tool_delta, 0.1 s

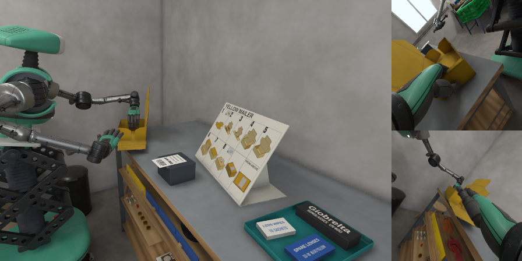R -372 398 926, -8 77 63, -9 -63 77, 29, tips 56 104 74, 27 143 96, 5 153 102, -18 145 98, -40 123 85. L -403 418 1395, 2 99 -16, -13 16 98, 3, tips 16 -56 121, 20 -75 125, 4 -74 124, -12 -73 122, -27 -74 109. Base. Camera 1224, 1 29 96, 100 -4 0

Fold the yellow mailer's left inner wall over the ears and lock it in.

R500500500500500500501t500500500l500500500 L504498505500500500497t500474482i500520495m501506498r500502499l500500500 B500500500
